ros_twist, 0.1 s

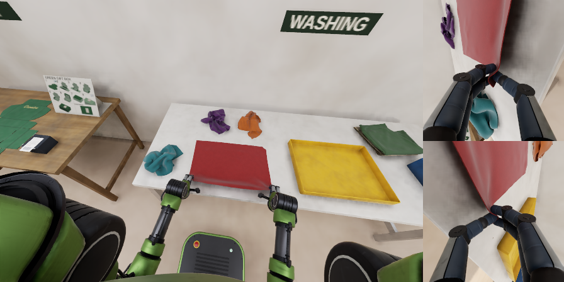R 440 -288 45, 77 -16 -61, 60 -13 79, 0, tips 0 -2 141, 12 4 145, -12 5 144. L 439 183 48, 79 -4 -61, -61 3 -79, 0, tips 0 3 145, 12 -4 147, -12 -3 147. Base. Head 8 52. Camera 105 10 862, 61 9 -79, 14 -99 0

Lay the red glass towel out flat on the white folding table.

right_twist: {linear: {x: -0.023, y: 0.002, z: -0.018}, angular: {x: -0.01, y: 0.09, z: 0.00}}
right_gripper: {position: 0.000}
right_thumb: {thumb_x: 0.000, thumb_y: 0.000, thumb_z: 0.000}
right_index: {index_x: 0.000, index_y: 0.000, index_z: 0.000}
right_middle: {middle_x: 0.000, middle_y: 0.000, middle_z: 0.000}
left_twist: {linear: {x: -0.018, y: 0.001, z: -0.023}, angular: {x: -0.01, y: 0.09, z: 0.00}}
left_gripper: {position: 0.000}
left_thumb: {thumb_x: 0.000, thumb_y: 0.000, thumb_z: 0.000}
left_index: {index_x: 0.000, index_y: 0.000, index_z: 0.000}
left_middle: {middle_x: 0.000, middle_y: 0.000, middle_z: 0.000}
cmd_vel: {linear: {x: 0.000, y: 0.000}, angular: {z: 0.00}}
head: {pan: 0.00, tilt: 0.00}
